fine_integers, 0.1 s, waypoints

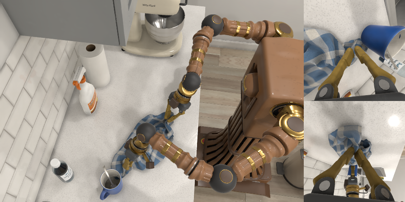R 484 181 79, 32 35 -88, -73 68 0, 3. L 626 402 54, 32 31 -89, 42 80 43, 4. Camera 487 723 1118, 7 -51 -86, -99 -14 0
48390,18136,7919,-10682,24564,2680,312,62604,40230,5383,7273,27503,5811,378

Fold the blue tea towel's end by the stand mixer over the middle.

48338,18103,7898,-10733,24453,2638,586,63818,42413,3625,7229,27566,5882,689
